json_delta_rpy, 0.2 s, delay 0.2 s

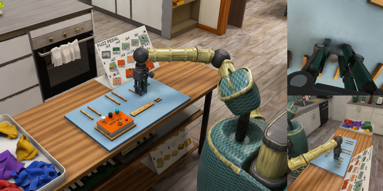R 745 -60 40, 0 0 -100, -4 100 0, 30. Base. Camera -419 999 1080, 60 -56 -57, -68 -73 0

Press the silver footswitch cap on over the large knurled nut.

{"arm": {"rotation": {"roll": 0.0, "pitch": 0.0, "yaw": 0.1}, "grip": 0.00}}
